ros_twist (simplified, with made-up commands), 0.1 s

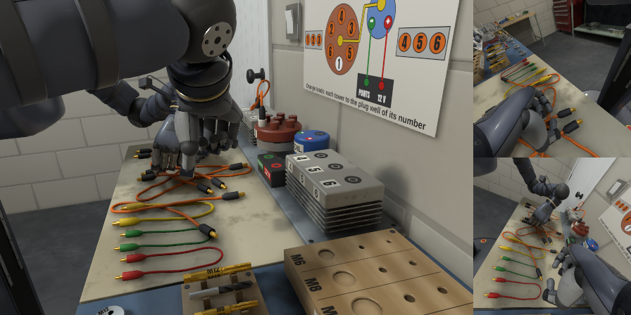R 390 -309 144, -16 6 -98, 34 94 0, 11, tips 17 28 106, 17 66 108, 6 43 74, -10 40 66, -21 39 59. L 321 -9 26, -31 17 -94, 27 96 9, 5, tips 18 -32 106, 18 -62 108, 7 -43 74, -10 -40 66, -21 -39 59. Base. Camera 372 -721 321, 18 91 -37, 98 -21 -6

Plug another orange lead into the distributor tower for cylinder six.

right_twist: {linear: {x: 0.000, y: 0.000, z: 0.000}, angular: {x: 0.00, y: 0.00, z: 0.00}}
right_gripper: {position: 0.012}
right_thumb: {thumb_x: 0.000, thumb_y: 0.000, thumb_z: 0.000}
right_index: {index_x: 0.000, index_y: 0.000, index_z: 0.000}
right_middle: {middle_x: 0.000, middle_y: 0.000, middle_z: 0.000}
right_ring: {ring_x: 0.000, ring_y: 0.000, ring_z: 0.000}
right_little: {little_x: 0.000, little_y: 0.000, little_z: 0.000}
left_twist: {linear: {x: -0.001, y: -0.020, z: -0.071}, angular: {x: 0.00, y: 0.00, z: 0.00}}
left_gripper: {position: 0.005}
left_thumb: {thumb_x: 0.000, thumb_y: 0.000, thumb_z: 0.000}
left_index: {index_x: 0.000, index_y: 0.000, index_z: 0.000}
left_middle: {middle_x: 0.000, middle_y: 0.000, middle_z: 0.000}
left_ring: {ring_x: 0.000, ring_y: 0.000, ring_z: 0.000}
left_little: {little_x: 0.000, little_y: 0.000, little_z: 0.000}
cmd_vel: {linear: {x: 0.000, y: 0.000}, angular: {z: 0.00}}
